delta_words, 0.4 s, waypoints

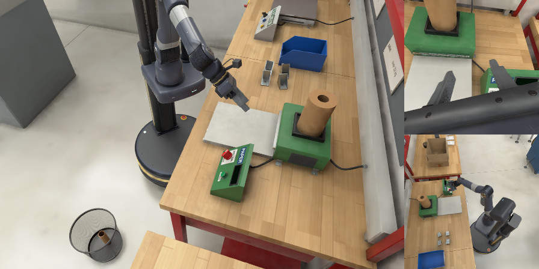R 159 683 709, 70 64 -31, -10 -34 -93, 63. Camera 1831, 0 77 64, 100 -1 0

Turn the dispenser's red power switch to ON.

R left 64 down 60 near 44 tipnear 6 ccw 11 tipleft 7 close 10
